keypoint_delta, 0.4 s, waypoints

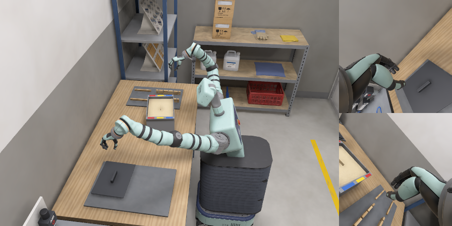R 16 985 1844, -34 94 -5, -93 -34 -12, 18, tips 13 24 105, 18 54 105, 3 54 105. L -319 1050 1114, -1 100 1, 99 1 -17, 30, tips 13 -18 105, 18 -61 105, 3 -61 105. Base. Camera 1307, -1 60 80, 100 1 0

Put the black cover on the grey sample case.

R522501539492499499486492495t500500499i500500500m500500500 L490598494505499498497500501t500501500i500500500m500499500 B500500500
